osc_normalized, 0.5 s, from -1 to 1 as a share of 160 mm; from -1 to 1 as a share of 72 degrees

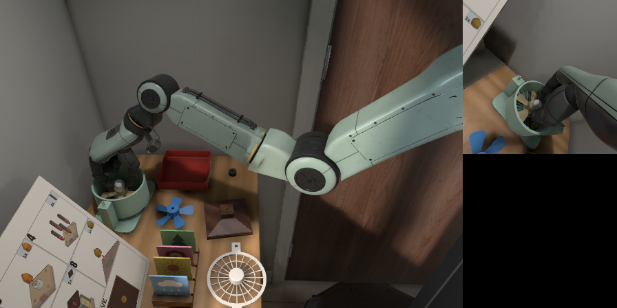R 763 -164 837, 2 -2 -100, 99 13 2, 15, tips 19 32 148, 20 80 150, 8 52 89, -13 49 80. Base. Camera 468 411 1426, 3 -76 -65, -100 -4 0

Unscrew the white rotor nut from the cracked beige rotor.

[0.004, 0.005, 0.006, 0.010, -0.019, -0.511, 0.75, 0.000, 0.000, 0.000, 0.000, 0.000, 0.000, 0.000, 0.000, 0.000, 0.000, 0.000, 0.000, 0.000, 0.000, 0.000]
